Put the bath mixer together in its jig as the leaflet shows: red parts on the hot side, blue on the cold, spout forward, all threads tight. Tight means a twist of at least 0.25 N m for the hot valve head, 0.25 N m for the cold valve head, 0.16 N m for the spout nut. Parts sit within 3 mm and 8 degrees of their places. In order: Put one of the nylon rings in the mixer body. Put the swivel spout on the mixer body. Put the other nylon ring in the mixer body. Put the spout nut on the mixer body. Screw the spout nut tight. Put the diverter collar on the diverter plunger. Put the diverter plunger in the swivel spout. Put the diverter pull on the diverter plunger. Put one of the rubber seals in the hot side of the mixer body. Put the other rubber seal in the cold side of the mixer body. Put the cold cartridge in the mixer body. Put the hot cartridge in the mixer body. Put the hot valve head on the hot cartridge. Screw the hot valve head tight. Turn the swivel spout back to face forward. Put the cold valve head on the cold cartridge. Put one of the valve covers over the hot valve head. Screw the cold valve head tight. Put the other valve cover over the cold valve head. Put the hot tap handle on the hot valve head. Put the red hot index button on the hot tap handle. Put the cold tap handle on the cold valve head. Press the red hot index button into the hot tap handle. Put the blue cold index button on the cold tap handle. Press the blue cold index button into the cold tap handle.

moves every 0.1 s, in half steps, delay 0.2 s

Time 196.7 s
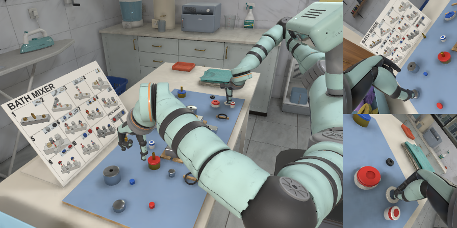C530 R565640524500600500492500600000t510536605i514543605m505537555e624560532 L473602379500600500582500443037t513495605i512427605m505463562e533569305

R537498515500478500500t503514495i501486494m500500499e578536504
R537498515500478500500t503512496i502487495m500500498
R539498516500480500500t503510497i500490496
R538496513500480500500t503504499i497496498m500500501
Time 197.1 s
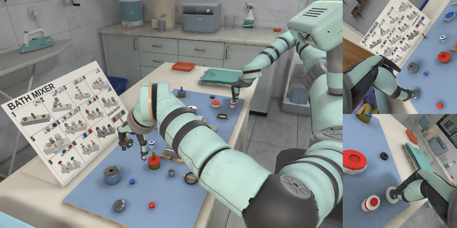C530 R575640528500600500474500596000t511537604i517542605m506537555e647569534 L473602380500600500582500443037t513495605i512427605m505463562e533570305

R524496509502488501500t504498501i497503501m500499504
R510498503t505499501m500499506
R502498501500500500500m500499505
Rt505504499i500498499m500500504
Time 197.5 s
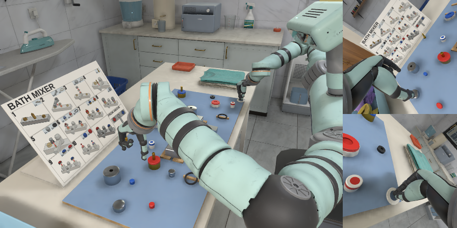C530 R581640531500600501463499593000t507537604i515539604m506537555e657573532 L474601380499600500582500443037t513495605i512427605m505463562e533569305

Rt506506498i501495498m500500501
Rt506509497i501492497m500500499
Rt506512496i502489496m500500497
Rt506514495i502487494
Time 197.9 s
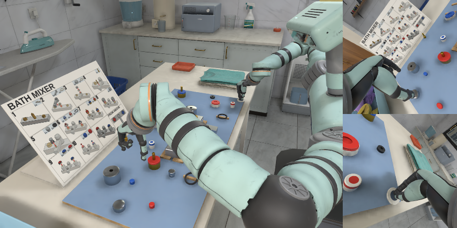C530 R581640531500600501463499593000t508537604i515541605m506536561e658574532 L473602380500600500582500443037t513495605i512427605m505463562e533570306

R505498504t505499501i498502501m500500498e498492499
R510498507t504496502i497505502m500500501
R512498508m500500502
R512498510m500500503
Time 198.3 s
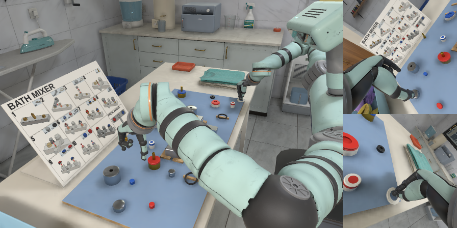C530 R581640531500600501463499593000t508540603i515539604m506537558e659573531 L473601380500600500582500443037t513495605i512427605m505463562e533569305

Rt508520490i503482490m500500501
R504496501t508522489i504480489m500500498
R502488499t508522489i504480489
R502482499t508522487i504481487m500500497
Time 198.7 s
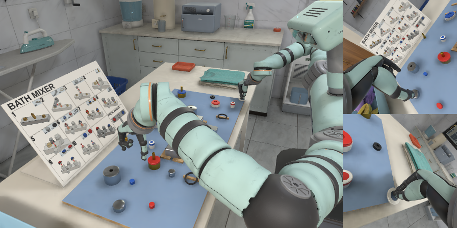C530 R583641533500600500463499593000t507540603i515538604m506536560e661574531 L473601380500600500582500443037t513495605i512427605m505463562e533569306

R501486498t505492504i498510504m500499499
R501492498t505491504m500499501
Rt505485505i497517506
Rt504475504i497525505m500500502
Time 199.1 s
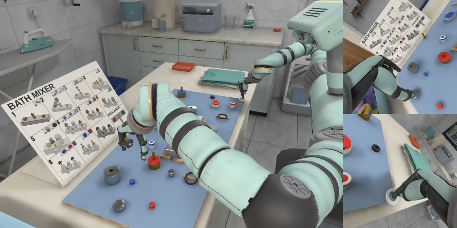C530 R583638533500600500463499593000t507543602i516533602m505537559e662574530 L473601380500600500582500443037t513495605i512427605m505463562e533569306

Rt504473502i497534502
Rt504475500i499526500m500500503
Ri500516498
Rt502491499
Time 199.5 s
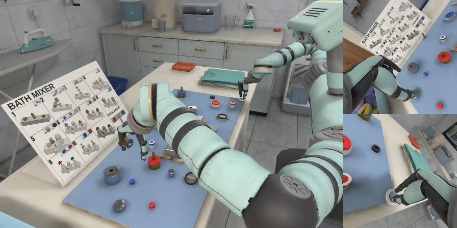C530 R583638533500600500463499593017t511519606i513560607m505537561e662574530 L473601380500600500582500443037t513495605i512427605m505463562e533569306

Ri500503499
hold
hold
hold
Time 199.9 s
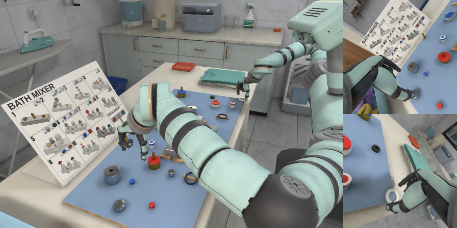C530 R583638533500600500463499593033t513508605i513571606m505537563e662574530 L473601380500600500582500443037t513495605i512427605m505463562e533569306

R503496497
hold
R503498497
hold
hold
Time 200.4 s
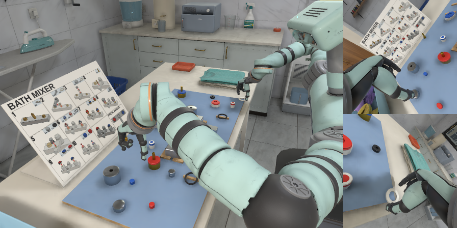C530 R583638533500600501463499593034t513507604i513572605m505537563e662574530 L473601380500600500582500443037t513495605i512427605m505463562e533569306

hold
R504502499500488500500
R506506502500478500500t500501500i500499500
R506508502500484500500t500506500i500495500m500500499
R504506501t500503500i500498500
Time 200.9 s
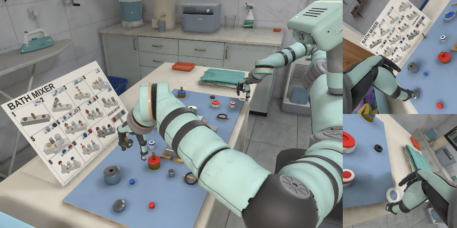C530 R583639533500600501455499589034t513507604i513572605m505537563e665575529 L473602380500600500582500443037t513495605i512427605m505463562e533569306

R502506501t500504500i500496500
R501506498t499500500i500499500
Rt500499500m500500501
Rt500499500
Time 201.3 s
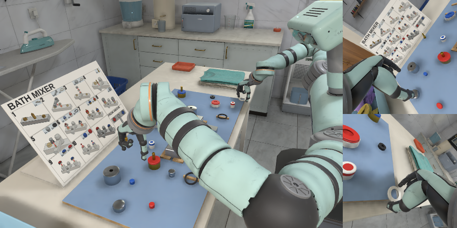C530 R584641533500600500453500588028t513511604i513568605m505537562e665575529 L473601380500600500582500443037t513495605i512427605m505463562e533569306

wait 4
R502498499t500503500i500497500
Rt500508500i500495500
Rt500510500i500495500
Rt500504500i500495500
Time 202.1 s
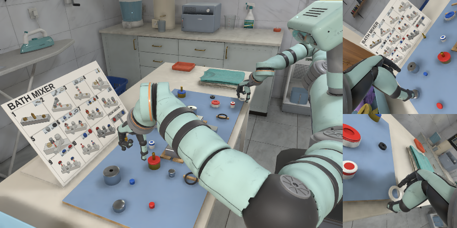C530 R584642533500600500453500588027t513512604i513566605m505537563e665575529 L473601380500600500582500443037t513495605i512427605m505463562e533569306

Rt500499500i500498500
Rt500500499i500497500m500500498
Rt500503499i500496499m500500497
Ri500497500
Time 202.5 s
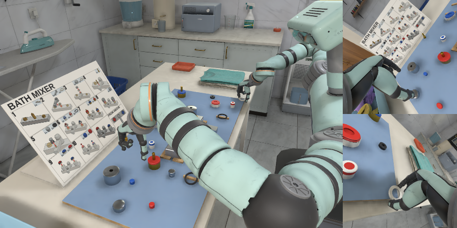C530 R584642533500600500453500588022t513515605i513564605m505537563e665575529 L473601380500600500582500443037t513495605i512427605m505463562e533569306

hold
Rm500500499
hold
hold
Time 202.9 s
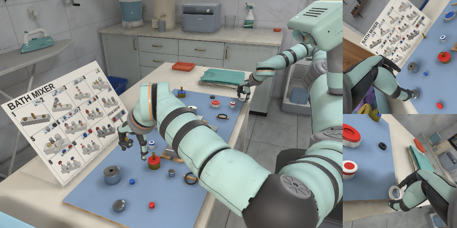C530 R584642533500600500453500588021t513516604i512563606m505537560e665575529 L473601380500600500582500443037t513495605i512427605m505463562e533569306

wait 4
R502494499
R499490498
R486486492
R472488483
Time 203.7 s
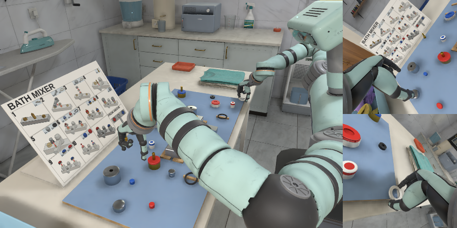C530 R584641532500600500453500588021t513516604i512563606m505537559e665575529 L473601380500600500582500443037t513495605i512427605m505463562e533569306

R466492480
R471496479
R483498487
hold
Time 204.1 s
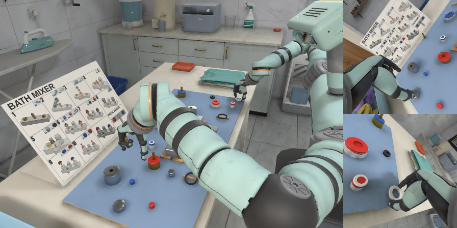C530 R577640529500600501453500588021t513516604i512563606m505537559e655571532 L473602380500600500582500443037t513495605i512427605m505463562e533569306

hold
hold
R493472488
R482448476
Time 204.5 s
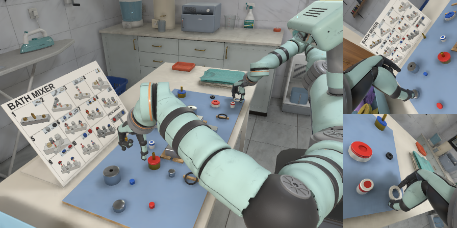C530 R576640528500600500453500588021t513516604i512563606m505537559e654571533 L474601380500600500582500443037t513495605i512427605m505463562e533569305

R471450462500506500500
R464462452500510500500
R458470446500510500500
R452474442500512500500
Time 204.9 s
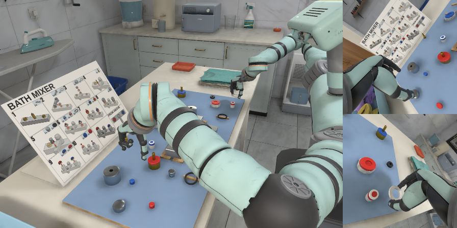C530 R570630520500600501457499590021t513516604i512563606m505537559e644566534 L473601380500600500582500443037t513495605i512427605m505463562e533569306

R450476442500512500500
R449478441500512500500
R449480441498510499500
R449480441498510501500
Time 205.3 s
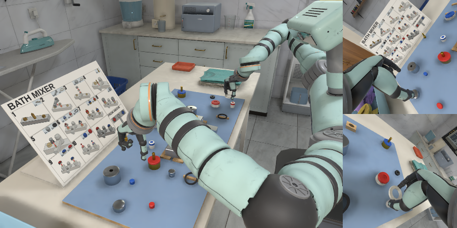C530 R558626507500600501465499594021t513516604i512563606m505537559e621558531 L473602380500600500582500443037t513495605i512427605m505463562e533569305

R449480441499512502500
R449478439500512500500
R450478437500510500500
R451478440499510502500
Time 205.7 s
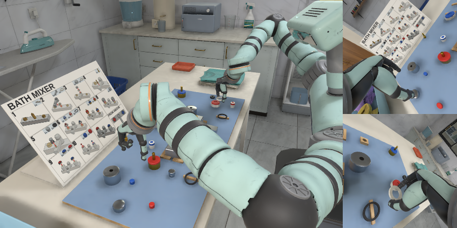C530 R546622494500600500474500597021t513516604i512563606m505537559e601554522 L473602379500600500582500443037t513495605i512427605m505463562e533569305

R452480442499512502500
R452482442499510502500
R451484440499510502500
R453486440499508502500
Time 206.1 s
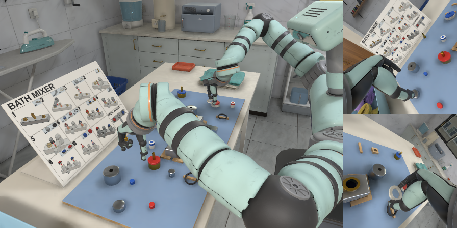C530 R535618481500600501482499598021t513516604i512563606m505537559e586551510 L473602379500600500582500443037t513495605i512427605m505463562e534569305

R452490442500506500500
R452492444500506500500
R450492444499508502500
R452490444499508502500
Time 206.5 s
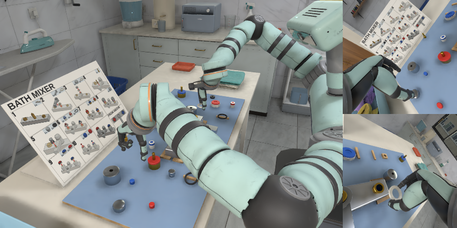C530 R524616467501600501488499599021t513516604i512563606m505537559e575551496 L473602379500600500582500443037t513495605i512427605m505463562e534569305

R455490449499506502500
R459494457499506504500
R470498466499504502500
R482504476
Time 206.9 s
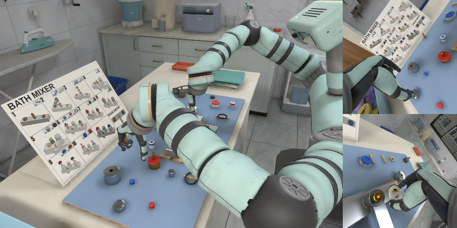C530 R514615456501600501494499600021t513516604i512563606m505537559e569552484 L473602379500600500582500443037t513495605i512427605m505463562e534569305

R491510489
R498514499
R503514503
R503514503499500502500
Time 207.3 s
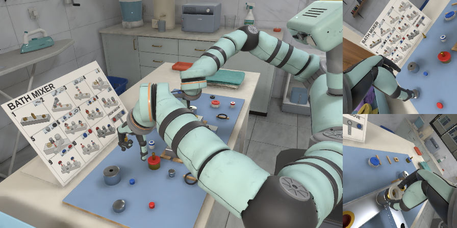C530 R510617452501600501495499600021t513516604i512563606m505537559e565555476 L473602379500600500582500443037t513495605i512427605m505463562e533569305

R504508501
hold
hold
hold
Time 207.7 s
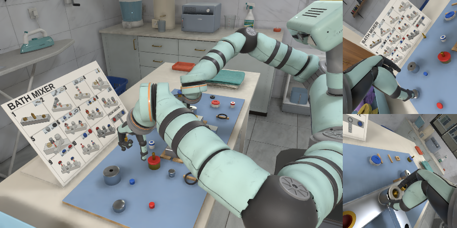C530 R510620452500600500495500600021t513516604i512563606m505537559e564557477 L473602379500600500582500443037t513495605i512427605m505463562e533569305

hold
hold
R503498503
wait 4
R503498503
R503500503
R503502503
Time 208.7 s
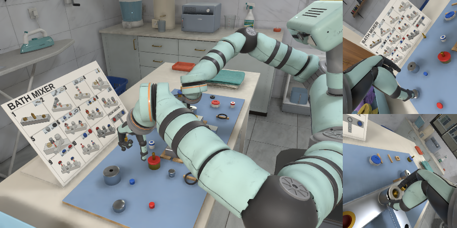C530 R510620452500600500495500600021t513516604i512563606m505537559e564557477 L473602379500600500582500443037t513495605i512427605m505463562e533569305

R503502503
R501502502
R502500501
hold
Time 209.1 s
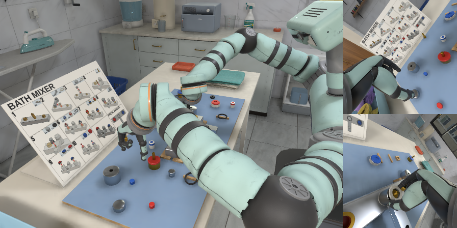C530 R510621452500600500495500600021t513516604i512563606m505537559e564557478 L473602379500600500582500443037t513495605i512427605m505463562e533569305

hold
Rt500502500
Rt500501500i500499500
Rt500499500i500501500
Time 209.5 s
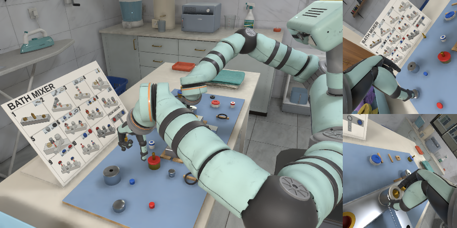C530 R510621452500600500495500600021t512516604i512563606m505537559e564558478 L473602379500600500582500443037t513495605i512427605m505463562e533569305

Rt500499500i500502500
Rt500498500i500502500
Rt500497500i500503500
Rt500494500i500506500
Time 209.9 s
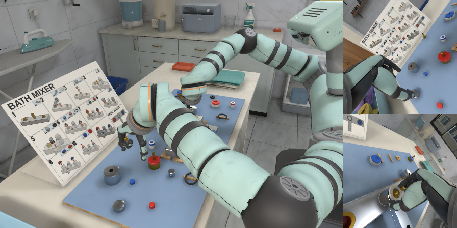C530 R510621452500600500495500600023t512515604i512564606m505537559e564558478 L473602379500600500582500443037t513495605i512427605m505463562e533569305

Rm500500502
hold
Rt500498500m500500502
hold
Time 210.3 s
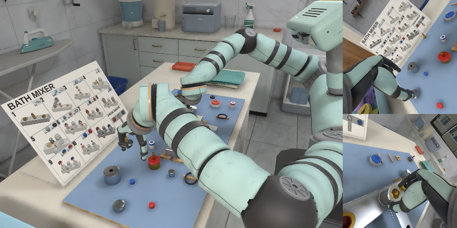C530 R510621452500600500495500600030t512510604i512569606m505537560e564558478 L473602379500600500582500443037t513495605i512427605m505463562e533569305

Rm500500501
R504496501
R504490501
R504486501
hold
R502494501
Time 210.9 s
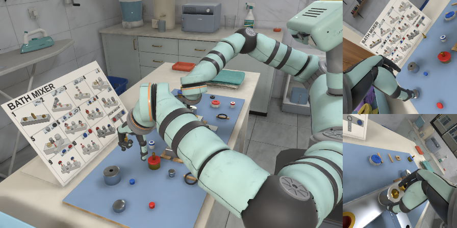C530 R510620452500600500495500600032t512509604i512570606m505537562e564557478 L473602379500600500582500443037t513495605i512427605m505463562e533569305

R501496502
hold
R504498501
Lt500502500i501497501m500500504
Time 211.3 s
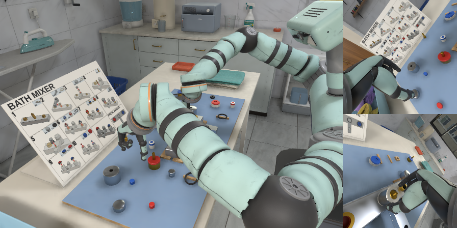C530 R510619452500600500495500600032t512509604i512570606m505537562e565557477 L473602379500600500582500443037t513495605i512427605m505463562e534569305

Lt500506500i503492501m499496519
Lt500511499i505489500m499477536
Lt500513499i505490499m500456537
Li503493498m501456522
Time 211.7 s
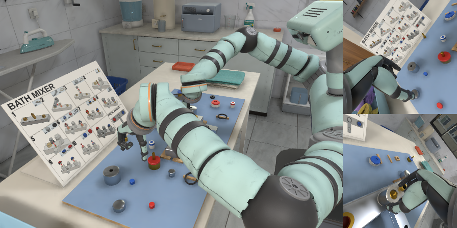C530 R510619452500600500495500600032t512509604i512570606m505537562e565557477 L473602379500600500582500443049t513501605i515419606m504459583e534569305

Lt500505499i503496499m501468506
Lm501485500
hold
Lt500498501i500502501m500501500
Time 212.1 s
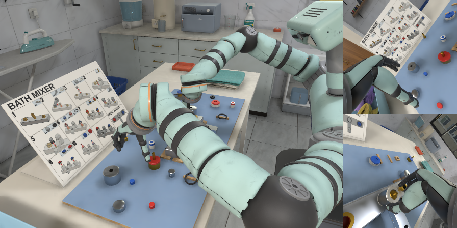C530 R510619452500600500495500600032t512509604i512570606m505537562e565557477 L473602379500600500582500443080t513510603i519411604m505414605e533569305

R507484506 L501502498500492500500t500499501m500501500
R511462514 L495512494500478500500t500499500i500501500
R517456528 L492518493500470500500t500498500m500501500
R524466547e521484542 L491520495500468500500t500498501i501500500m500501500
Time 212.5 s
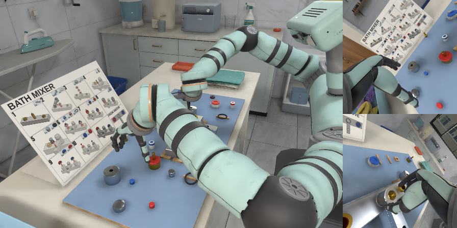C530 R510617453500600500495500600032t512508604i512570606m505537562e565556478 L473603379500600500585500447080t513509604i520413605m505413605e533569305

R530478561 L491522495499466502500t500496501i500499500
R535488571 L489522495499466502500t500492502i500501500m500502500
R539490574 L490522493500468500500t500497500i500500499m500503500
R539492574 L492522493500468500500t500499500i500503500m500505500
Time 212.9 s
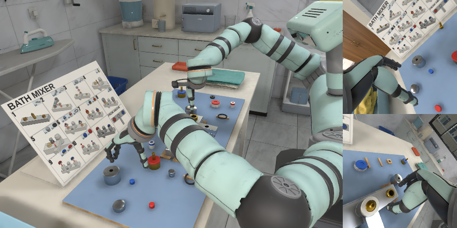C530 R515611464500600500495500600032t512508604i512570606m505537562e571551487 L470608378500600500595500470079t513506605i520415606m505413605e532570307

R536492575 L492522493498468501500t500499499i500504500m500505500
R534492577 L492522493498468501500t500493501i500504501
R534492575 L492522493500468500500t500499500i500501500m500502500
R535492573 L490522491500468500500t500496500i500501500m500502500
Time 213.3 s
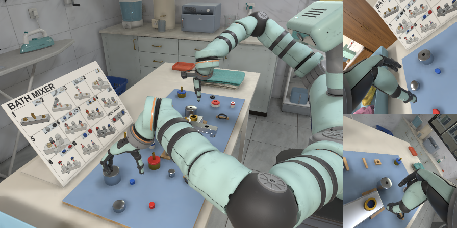C530 R523610481500600500495500600032t512508604i512570606m505537562e580548501 L467614376500600500600500494070t513502605i520419606m505419605e529571309

R536494575 L492522491499468502500t500489500i500505500m500507500
R537500580e550512550 L492522491499468502500t500498499i500503499m500504500
R538504578500502500500 L492522493500468500500t500500499i500502499m500503500
R538508578500506500500 L492522493498468499500t500501500i500499500m500501500
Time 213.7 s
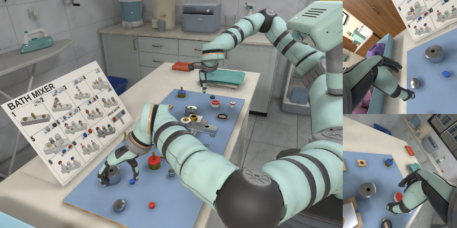C530 R530609498500600500495500600032t512508604i512570606m505537562e592547512 L465620374500600500598500519058t513493605i520423606m505424605e526573312

R538514576501510498500 L492524491498468499500t500492500i500503501m500505500
R537518573502510499500 L493526494500468500500t500499500i500504500m500502500
R535520571502510501500 L495526494499476502500t500496500m500502500
R535520573500510500500 L497526495t500503500m500499500
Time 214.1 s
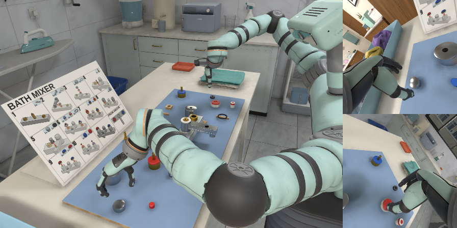C530 R538612515500600500500500600032t512508604i512570606m505537562e604550522 L462626373501600500590499543053t513491605i520425606m505427605e523574317

R536518575500508500500 L499528498
R536518575502508501500 L501528498
R526514554502506501500 L502518499
R513506520 L502506499
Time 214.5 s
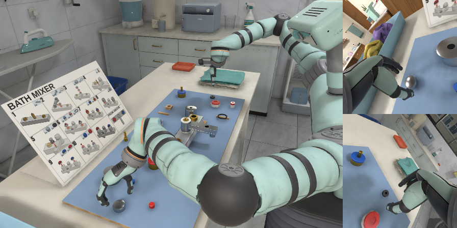C530 R546617532500600500507500600032t512508604i512570606m505537562e614555528 L461633372500600499587500550053t513493605i520427605m505427605e521576319

Lm500501500
hold
hold
hold
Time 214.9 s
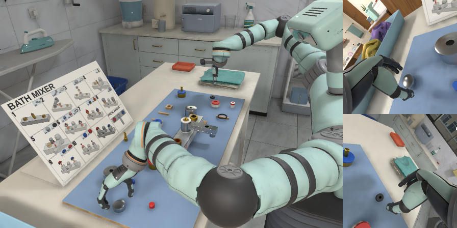C530 R548619537500600500509500600032t512508604i512570606m505537562e618557530 L461635372500600499587500550054t513494605i520427605m505427605e521578319

hold
R501496498
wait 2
L502498501i500501500
L502504501t500498500m500501500
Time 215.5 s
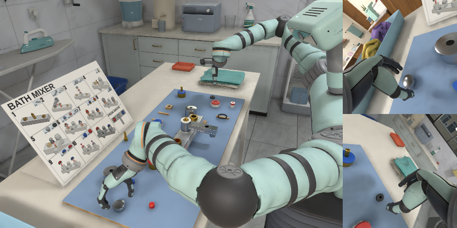C530 R548619536500600500509500600032t512508604i512570606m505537562e617557530 L461635372500600499587500550053t513494605i520427605m505428605e521578319

L500510500t500493500i500504500m500504500
L500512500t500501500i500501500m500501500
L500512500t500495500i500504500m500503500
L502512501t500499500i500502500
